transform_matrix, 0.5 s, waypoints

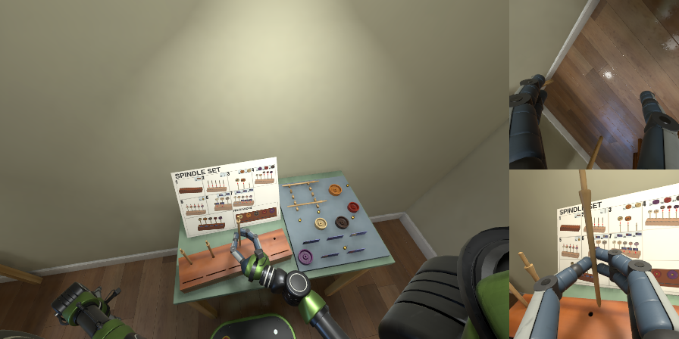R 403 -5 984, 94 34 -6, 33 -94 -8, 3, tips 0 -10 145, 12 9 147, -12 10 146. L 322 558 681, 30 29 -91, -71 -57 -42, 126, tips 0 75 145, 12 -74 147, -12 -74 147. Base. Head -9 49. Camera 109 -11 1657, 65 -10 -75, -15 -99 0
right matrix: 0.079 0.335 0.939 0.403 -0.056 -0.939 0.339 -0.005 0.995 -0.079 -0.055 0.984; gripper: 0.003; thumb: 0.000 -0.010 0.145; index: 0.012 0.009 0.147; middle: -0.012 0.010 0.146
left matrix: 0.640 -0.707 0.299 0.322 -0.767 -0.572 0.291 0.558 -0.035 -0.416 -0.909 0.681; gripper: 0.126; thumb: 0.000 0.075 0.145; index: 0.012 -0.074 0.147; middle: -0.012 -0.074 0.147
base: 0.000 0.000 0.000
head: -0.152 0.850

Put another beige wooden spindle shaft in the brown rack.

right matrix: 0.001 0.419 0.908 0.393 0.002 -0.908 0.419 0.019 1.000 0.001 -0.002 0.968; gripper: 0.000; thumb: 0.000 -0.001 0.141; index: 0.012 0.001 0.143; middle: -0.012 0.002 0.142
